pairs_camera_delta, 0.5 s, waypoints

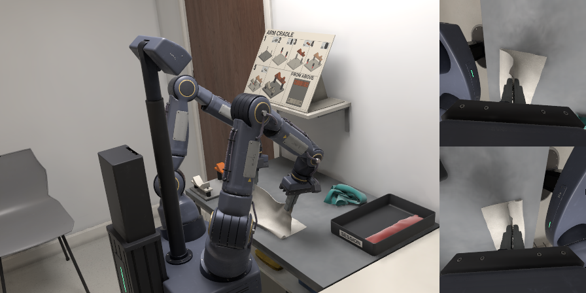R 238 209 1679, -24 84 48, -85 6 -53, 2. L 128 154 1853, 1 100 10, 85 -6 53, 2. Base. Camera 913, -11 -93 -35

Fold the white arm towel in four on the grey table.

R: position x=+24 y=+15 z=+19 rotation rx=-3.7 ry=-1.8 rz=+5.8 grip=+1 | L: position x=+23 y=+16 z=+19 rotation rx=-3.6 ry=-1.6 rz=+5.6 grip=+1 | base forward=+0 left=+0 turn_left=+0.0
